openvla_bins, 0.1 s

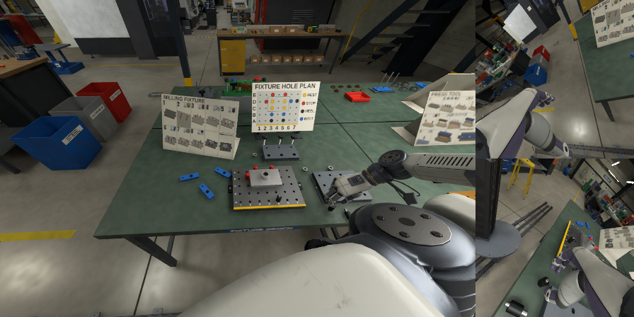R 386 167 614, 0 69 73, -100 3 -3, 36, tips 15 21 124, 24 73 126, 6 73 125, -10 40 66, -21 39 59. L -579 176 221, 0 69 73, 47 64 -61, 96, tips 15 12 123, 21 -106 124, 4 -106 125, -13 -107 122, -28 -104 102. Base. Head -28 47. Camera 1497, 0 -69 -73

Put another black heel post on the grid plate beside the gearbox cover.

128 133 134 128 128 128 96 128 128 128 128 128 128 128 128 128 128 128 128 128 128 128 128 128 128 128 128 128 255 128 128 128 128 128 128 128 128 128 128 128 128 128 128 128 128 128 128 128 128
